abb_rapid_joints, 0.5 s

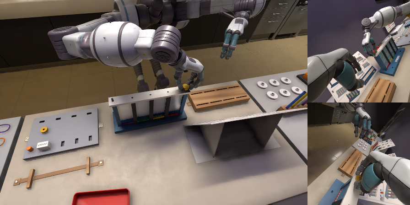R joints -39 133 92 92 124 -72 -38, 752 -126 198, 0 2 -100, 12 99 2, 20, tips 21 36 153, 30 75 154, 5 78 154. L joints 145 67 -89 125 88 -39 21, 682 124 244, 32 -32 -89, -62 64 -45, 31, tips 21 -32 153, 30 -83 155, 6 -84 155. Torso joints 283. Camera 1136 -459 669, -57 27 -78, 40 91 2
T_ROB_R: MoveAbsJ [-38.9,133.3,92.1,92.0,123.9,-72.1,-37.6], vmax, fine, tool0;
T_ROB_R: g_MoveTo 20.5;
T_ROB_R: Set_thumb [20.9,35.5,152.7];
T_ROB_R: Set_index [29.9,75.1,154.5];
T_ROB_R: Set_middle [5.4,77.7,154.1];
T_ROB_L: MoveAbsJ [145.5,67.1,-89.1,124.7,87.9,-39.2,20.9], vmax, fine, tool0;
T_ROB_L: g_MoveTo 31.0;
T_ROB_L: Set_thumb [21.2,-32.0,153.1];
T_ROB_L: Set_index [30.1,-83.2,154.5];
T_ROB_L: Set_middle [5.9,-83.7,154.7];
Set_torso [282.6];

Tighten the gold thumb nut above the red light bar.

T_ROB_R: MoveAbsJ [-29.8,128.9,82.4,106.7,97.4,-59.1,16.6], vmax, fine, tool0;
T_ROB_R: g_MoveTo 4.9;
T_ROB_R: Set_thumb [23.0,49.6,149.2];
T_ROB_R: Set_index [29.3,65.8,151.6];
T_ROB_R: Set_middle [5.7,73.5,152.7];
T_ROB_L: MoveAbsJ [145.3,67.1,-89.3,124.7,87.6,-39.1,21.0], vmax, fine, tool0;
T_ROB_L: Set_thumb [21.4,-31.9,153.2];
T_ROB_L: Set_index [30.1,-83.3,154.5];
T_ROB_L: Set_middle [5.9,-83.5,154.7];
Set_torso [284.6];
